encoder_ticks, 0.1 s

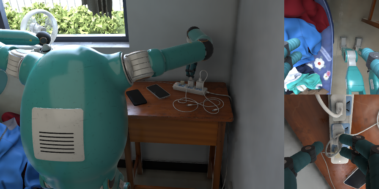R joints 82 73 -60 66 90 -85 -149, 575 -451 844, 0 1 -100, -94 33 0, 24, tips 0 -21 145, 12 20 146, -12 19 146. L joints 96 93 -76 134 -85 78 -26, 368 276 892, 0 0 -100, 1 -100 0, 95, tips 0 57 146, 12 -56 146, -12 -56 146. Torso joints 421. Base. Camera -945 -409 1585, 86 14 -50, 13 -99 -5
2979,2883,1364,2803,3071,1080,353,24,0,-21,145,12,20,146,-12,19,146,3143,3106,1181,3571,1076,2934,1748,95,0,57,146,12,-56,146,-12,-56,146,421,0,0,2048

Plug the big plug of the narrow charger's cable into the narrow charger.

2972,2879,1361,2797,3065,1090,349,25,0,-21,146,12,21,147,-12,21,146,3145,3104,1182,3569,1077,2937,1749,96,0,56,146,12,-56,146,-12,-56,146,421,0,0,2048
